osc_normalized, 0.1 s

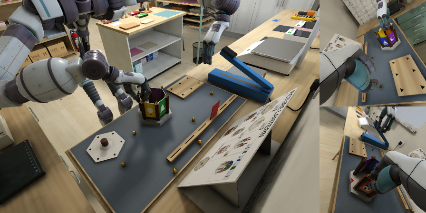R 634 -92 125, 6 10 -99, 46 88 12, 0, tips 22 49 153, 31 66 154, 6 67 154. L 737 286 203, 0 0 -100, -27 96 0, 26, tips 21 -35 153, 30 -81 154, 6 -81 155. Base. Camera 1161 -437 610, -57 49 -66, 70 71 -7

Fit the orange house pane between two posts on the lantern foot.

[0.000, 0.000, 0.000, 0.000, 0.000, 0.000, 0.98, 0.000, 0.000, 0.000, 0.000, 0.010, 0.002, 0.000, 0.009, 0.002, 0.000, 0.000, 0.000, 0.000, 0.000, 0.000, 0.56, 0.000, 0.000, 0.000, 0.000, 0.000, 0.000, 0.000, 0.000, 0.000, 0.000, 0.000, 0.000]
